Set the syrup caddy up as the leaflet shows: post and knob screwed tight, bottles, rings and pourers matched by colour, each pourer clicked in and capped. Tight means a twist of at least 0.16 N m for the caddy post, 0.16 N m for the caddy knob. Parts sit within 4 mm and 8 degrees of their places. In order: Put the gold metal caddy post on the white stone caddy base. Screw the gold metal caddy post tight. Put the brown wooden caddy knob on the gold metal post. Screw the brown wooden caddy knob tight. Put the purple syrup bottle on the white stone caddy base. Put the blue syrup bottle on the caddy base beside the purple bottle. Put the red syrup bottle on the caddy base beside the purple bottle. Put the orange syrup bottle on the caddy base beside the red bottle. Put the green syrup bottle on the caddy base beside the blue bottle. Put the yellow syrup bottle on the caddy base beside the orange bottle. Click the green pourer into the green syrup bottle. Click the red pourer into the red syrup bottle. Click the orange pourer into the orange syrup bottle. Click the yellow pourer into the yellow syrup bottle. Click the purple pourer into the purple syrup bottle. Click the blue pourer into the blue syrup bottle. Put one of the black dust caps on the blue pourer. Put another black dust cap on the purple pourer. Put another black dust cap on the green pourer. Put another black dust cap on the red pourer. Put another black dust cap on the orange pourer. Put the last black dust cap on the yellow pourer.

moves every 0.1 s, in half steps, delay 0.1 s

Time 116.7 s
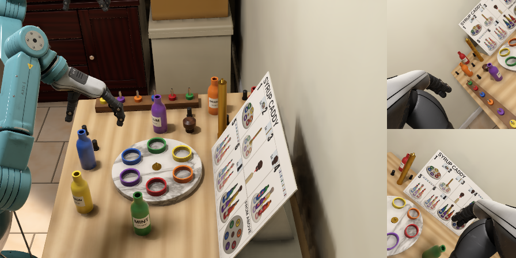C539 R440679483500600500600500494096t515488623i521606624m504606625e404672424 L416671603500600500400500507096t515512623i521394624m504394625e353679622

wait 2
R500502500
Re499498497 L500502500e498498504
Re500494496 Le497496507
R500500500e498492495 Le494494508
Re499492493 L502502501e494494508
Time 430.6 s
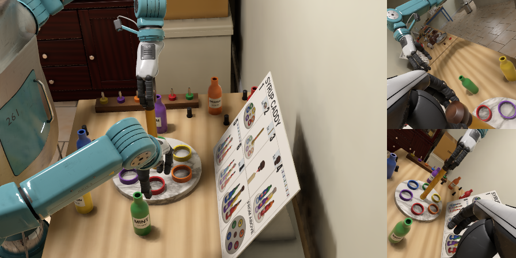C539 R474692445500600500534500594059t515510624i521584625m504584625e408656388 L467689514500600500501500600033t515478624i524430626m506431626e447633606

Lt501476493i498513496m500513495
Lt501475493i498514496m500514495
hold
L500498500500504500500
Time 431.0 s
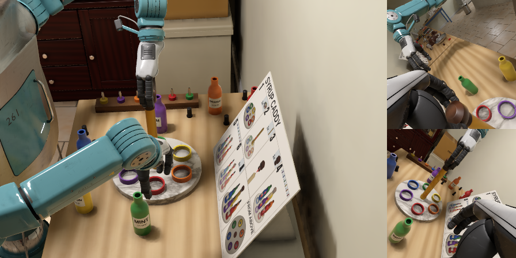C539 R474692445500600500534500594059t515510624i521584625m504584625e408656388 L467689514500600500501500600032t515478624i524431625m507431626e447633606

L500498500500510500500
L500498500500518500500
L500498500500524500500
L500498500500530500500
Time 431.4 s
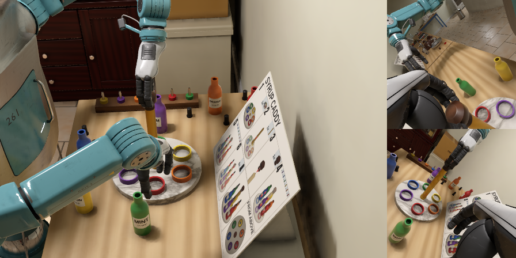C539 R474692445500600500534500594059t515510624i521584625m504584625e408656388 L467689514500600500513500599032t515478624i524431625m507431626e449635604

L500498500500532500500
L500496500500528500500
L500496500500522500500
L500496500500514500500e505496489
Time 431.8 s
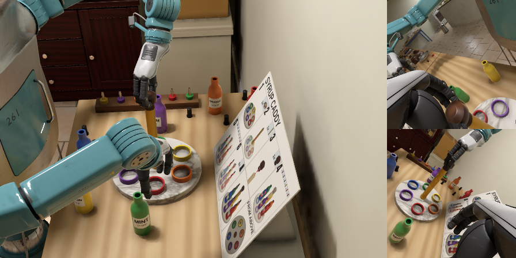C539 R474692445500600500534500594059t515510624i521584625m504584625e408656388 L467689514500600500531500595032t515478624i524431625m507431626e451637602

hold
L500496500500502500500
hold
hold
L499496502500506500500t502475493
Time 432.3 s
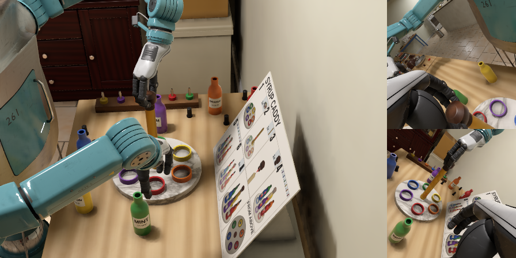C539 R474692445500600500534500594059t515510624i521584625m504584625e407656388 L467689514500600500536500593032t515478624i524431625m507431626e451637601

L499498502500514500500
L500498500500522500500
L500498500500528500500
L499496502500530500500
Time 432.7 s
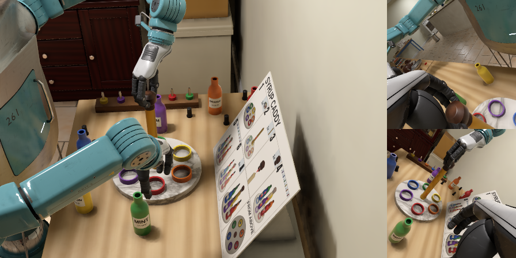C539 R474692445500600500534500594059t515510624i521584625m504584625e407656388 L467689514500600500544500590032t515478624i524431625m507431626e452638599

L499496502502530501500
L499498502502526501500
L499498502500520500500
hold
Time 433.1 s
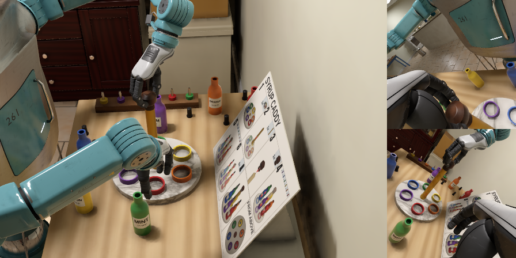C539 R474692445500600500534500594059t515510624i521584625m504584625e408656388 L467689515499600500562500579032t515478624i524431625m507431626e455640595

hold
hold
L499498502500508500500
L499498502500514500500e504492486
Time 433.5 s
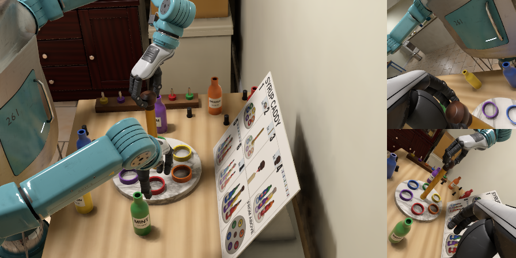C539 R474692445500600500534500594059t515510624i521584625m504584625e408656388 L467689515500600500565500576032t515478624i524431625m507431626e455640594

Re502500501 L500498500500522500500t503475493
L500498500501526498500
L500498500502530501500
L500498500502532501500e509494471
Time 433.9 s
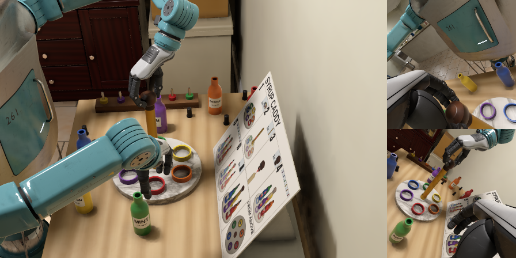C539 R474693445500600500534500594059t515510624i521584625m504584625e408656388 L467689514500600500576500565032t515478624i524431625m507431626e457641590

L499498502500526500500
L501498503500518500500
L501498503500510500500
hold
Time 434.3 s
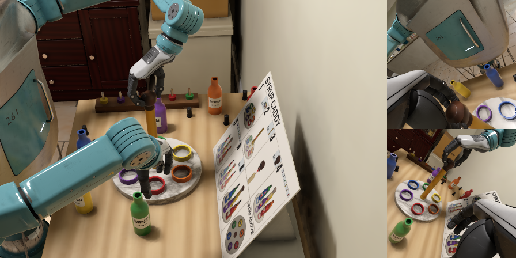C539 R474692445500600500534500594059t515510624i521584625m504584625e407656388 L467689514500600500587500550032t516478624i524431625m507431626e459641585

hold
Lt502481495i498510497m499510496
Lt500493499i499503499m500503499
Lt500501500i500499500m500499500
Li500499500
Lt500502500i500499500m500499500
Lt500502500i500498500m500498500
Lt500506500i500495500m500493500
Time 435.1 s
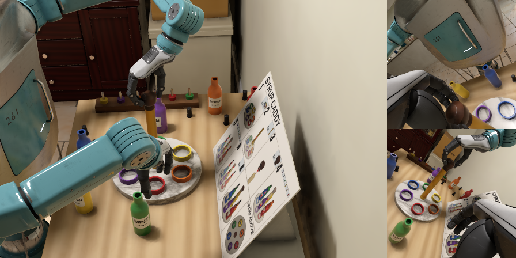C539 R474692445500600500534500594059t515510624i521584625m504584625e407656388 L467689515500600500587500549037t516480624i524428626m506429626e459641585

Lt500510500i500489500m500487499
Lt500510500i500488500m500486499
Lm500492499
hold
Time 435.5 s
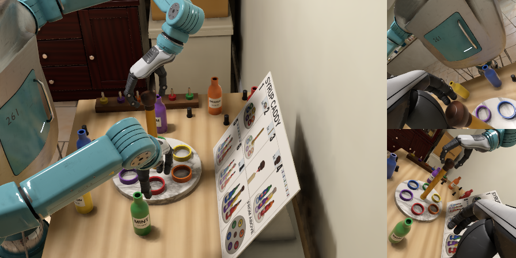C539 R474692445500600500534500594059t515510624i521584625m504584625e407656388 L467689515500600500587500549059t515490625i524417626m507415625e459641585

hold
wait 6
L501502498501500498500
L499504497501496498500
L499502497500480500500
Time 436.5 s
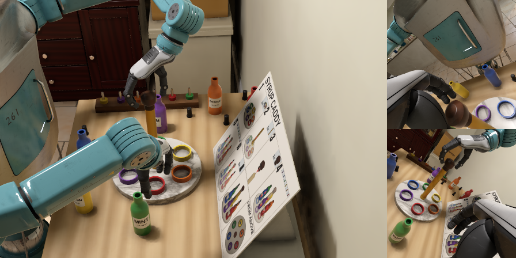C539 R474692445500600500534500594059t515510624i521584625m504584625e407656388 L467689514501600500587499549062t515492625i524415626m507414625e459641585

L500500500500460500500
L501500503500434500500
L499500502500416500500e469484567
L500500500500406500500
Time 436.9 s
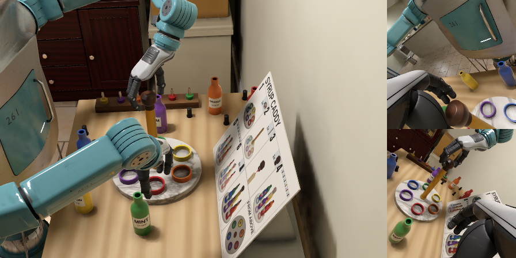C539 R474692445500600500534500594059t515510624i521584625m504584625e407656388 L467690515500600501564499577062t515492625i524415626m507414625e456640592

L500500500500404500500e459468560
L500498500498406499500
L498498499498410499500e462446529
L498500499497416501500
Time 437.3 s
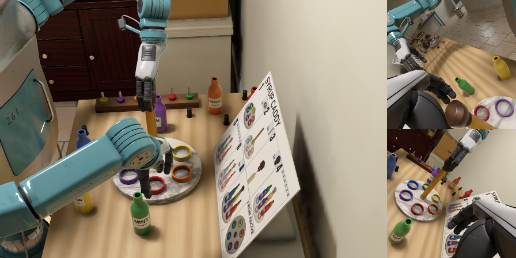C539 R474692445500600500534500594059t515510624i521584625m504584625e407656388 L467690514500600502500498600062t515492625i524415626m507414625e448634604

L500498500497422501500
L498498499500424500500e491468491
L498500499500420500500e511500485
L503500499500416500500
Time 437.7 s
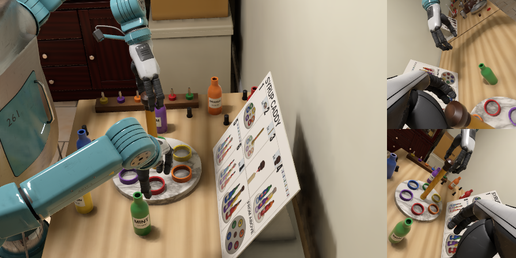C539 R474692445500600500534500594059t515510624i521584625m504584625e408656388 L466690514499600501440498580062t515492625i524415626m507414625e445625604

L503498499498410499500
L501498498498408499500
L502498496500422500500
L501500498500444500500
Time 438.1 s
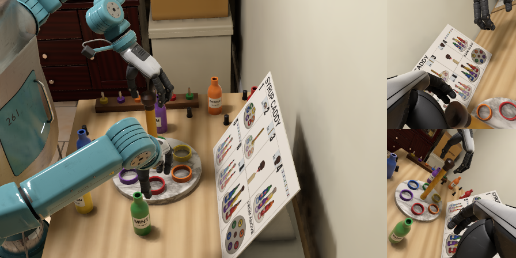C539 R474692445500600500534500594059t515510624i521584625m504584625e408656388 L466689513499600500406499535062t515492625i524415626m507414625e448621595

L500502500500470500500
hold
hold
hold
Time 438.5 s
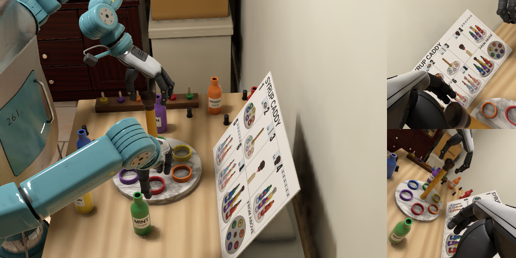C539 R474692445500600500534500594059t515510624i521584625m504584625e408656388 L466689513499600499401499517062t515492625i524415626m507414625e450619588

L501500503t500496500i500503500m500503500
L500500504503498499500t500493500i500505500m500505500
L500500504
Li500505500m500505500
Lt500496500i500505500m500505500
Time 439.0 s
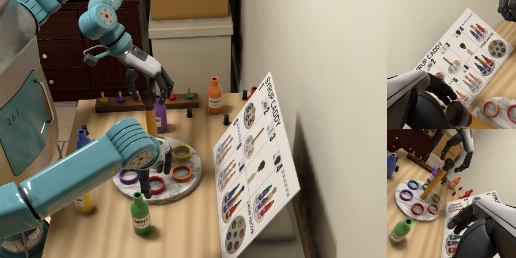C539 R474692445500600500534500594059t515510624i521584625m504584625e408656388 L466689514500600501401500516052t516486625i524419626m507419625e450619588

Li500505500m500505500
Lt500496500i500506500m500505500
Lt500496500i500506500m500505500
Lt500496500i500506500m500504500
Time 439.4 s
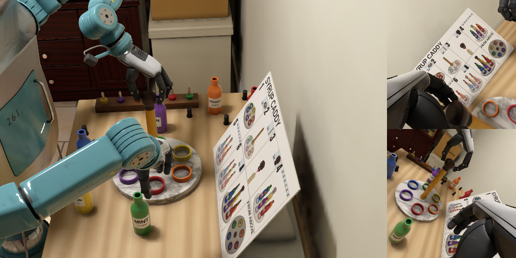C539 R474692445500600500534500594059t515510624i521584625m504584625e408656388 L466689514500600501401500516042t516482625i524426626m506425625e450619588

Lt500496500i500506500m500505500
Lt499500500i500506500m500504500
Li499501500m500504501
Lt500498499i499503499m500499500
Lt501487498i499507499m500503499
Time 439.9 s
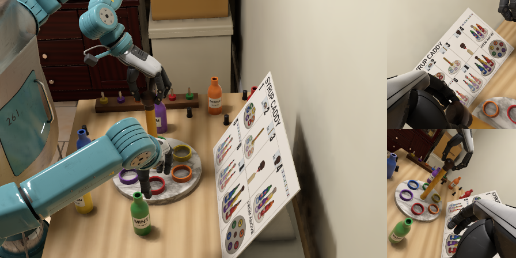C539 R474692445500600500534500594059t515510624i521584625m504584625e408656388 L467689514500600501401500516036t515482625i524430626m506430626e450619588

Lt502478495i499512497m500508497
Lt502472493i498515496m499512496
hold
L500500500500504500500t502473492i498516495m499512495
L500500500500510500500
L499500502500518500500m500511496
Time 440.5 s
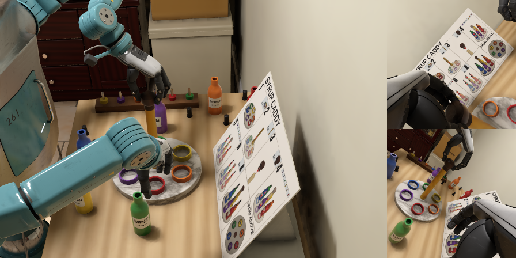C539 R474692445500600500534500594059t515510624i521584625m504584625e408656388 L466689514500600501401500517032t515478624i524431626m506431625e450619588

L500500500500526500500
L500500500500530500500
L499500502500532500500
L499500502500528500500
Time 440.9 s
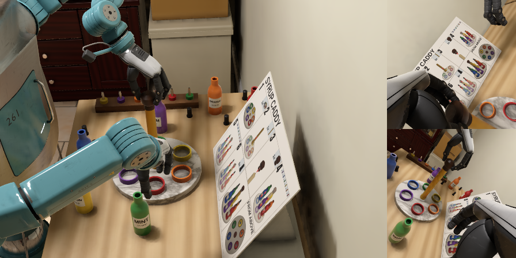C539 R474692445500600500534500594059t515510624i521584625m504584625e408656388 L466689514500600501406500533032t515478624i525431626m506432625e449621593

L502500501500522500500e490504522
L502500501500514500500
hold
hold
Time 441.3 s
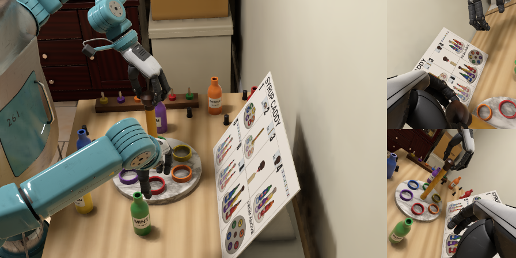C539 R474692445500600500534500594059t515510624i521584625m504584625e408656388 L466689514500600501413500549032t516478624i525431626m506432625e448623598

hold
L500500500500508500500
L500500500500516500500
L500500500498522499500
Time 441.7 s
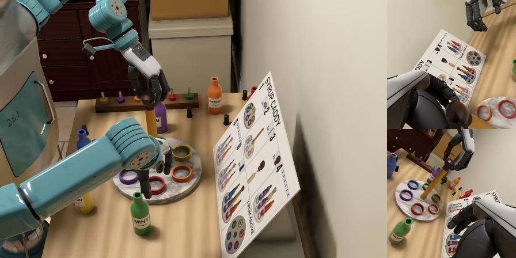C539 R474692445500600500534500594059t515510624i521584625m504584625e408656388 L466689514500600501415499552032t516478624i525431626m506431625e448623598

L500500500500526500500
L500500500500530500500
L500500500499530502500
L500500500499526502500
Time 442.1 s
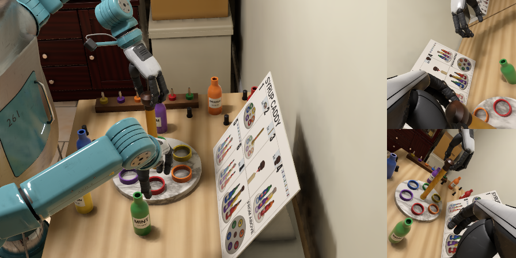C539 R474692445500600500534500594059t515510624i521584625m504584625e408656388 L466689514500600501428500570032t516478624i525431626m506431625e446626603

L500500500500520500500e495502511
hold
hold
hold
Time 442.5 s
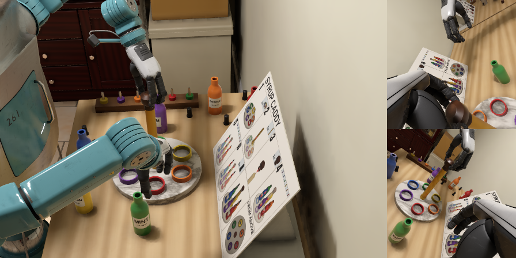C539 R474692445500600500534500594059t515510624i521584625m504584625e408656388 L466690514500600501435500576032t516478624i525431626m506431625e445627604

hold
L499500502500508500500
L499500502500516500500
L499500502500522500500
L499500502500526500500
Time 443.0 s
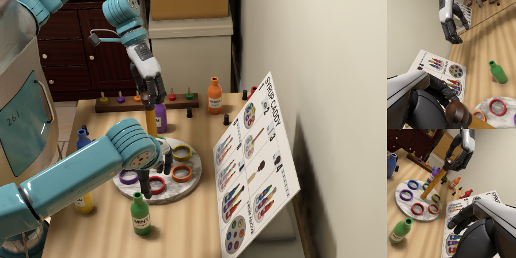C539 R474692445500600500534500594059t515510624i521584625m504584625e408656388 L466689514500600501439500579032t516478624i525431626m506431625e445627605

L499500502500530500500
L499500502500532500500
L500498500500528500500t499474493e500504504
L500498500500520500500
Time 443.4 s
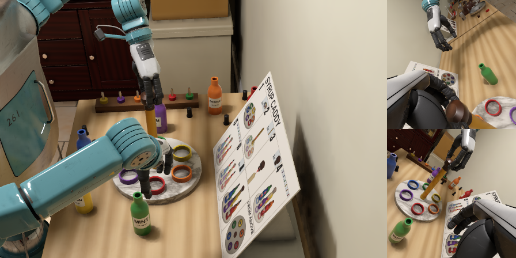C539 R474692445500600500534500594059t515510624i521584625m504584625e408656388 L466690515500600501456500590032t518477624i525430626m505432625e445630607

hold
L497500501500504500500
hold
hold
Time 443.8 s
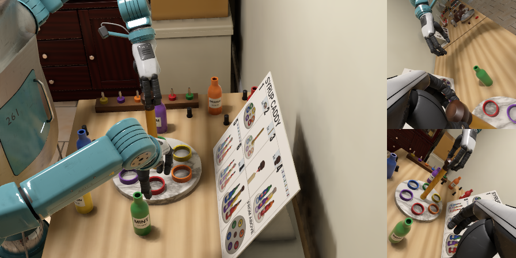C539 R474692445500600500534500594059t515510624i521584625m504584625e407656388 L467689515500600500464500593032t518477625i525430626m505432625e445630607

L499500502500508500500t497475492i497518495
L500500500500516500500
L497500501500524500500
L497500501500528500500
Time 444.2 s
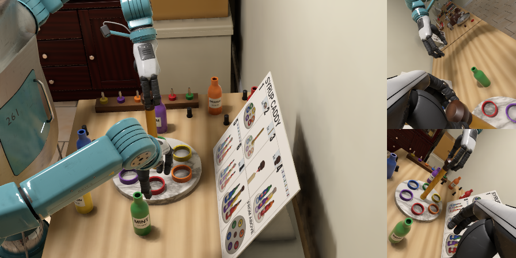C539 R474692445500600500534500594059t515510624i521584625m504584625e407656388 L467689515500600500471500596032t518477624i524430626m505432625e445631607

L497500501500532500500
L499500502500532500500t495475492
L497500501499528502500
L497500501499522502500
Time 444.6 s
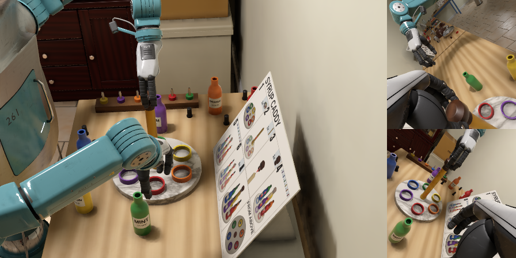C539 R474692445500600500534500594059t515510624i521584625m504584625e407656388 L467689515501600500492500600031t517477624i524430626m505432625e446634607

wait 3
Lt497487497i499509498m501506498
Lt501500500i500500501m500501500
Lt500501500i500499500m500499500
Lt500501500i500499500m500498500
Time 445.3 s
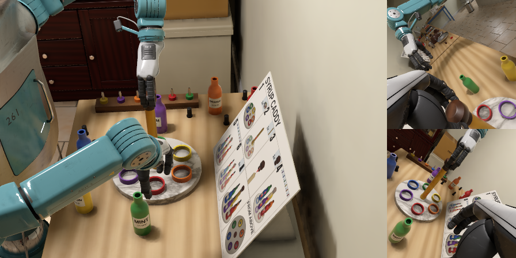C539 R474692445500600500534500594059t515510624i521584625m504584625e407656388 L467689515500600500498500600033t517478624i524429626m505431625e447635606

L497500501t500502500i500498499m500498500
Lt500503500i500498500m500498500
Lt499508500i499492500m500492500
Lt499512500i499488500m501485500
Lt499512500i500488499m501485499
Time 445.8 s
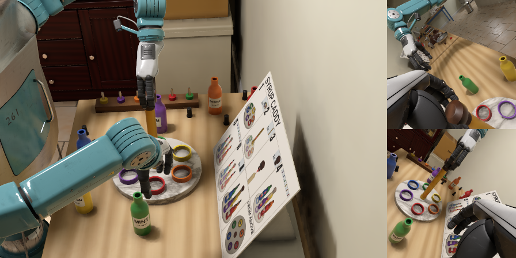C539 R474692445500600500534500594059t515510624i521584625m504584625e407656388 L466689515500600500499500600042t517482624i524425626m505426625e447635606

Lm501491500
Lm501497500
Li500499500
hold
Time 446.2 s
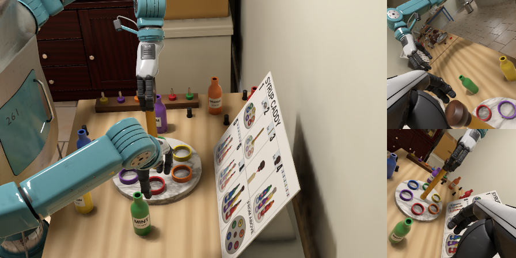C539 R474692445500600500534500594059t515510624i521584625m504584625e407656388 L466689515500600500499500600067t516494624i524413625m506412625e447635606

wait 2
L500494500
L500486500503502499500t500499500
L500472500i500501500m500501500e497482497
L500460500m500501500
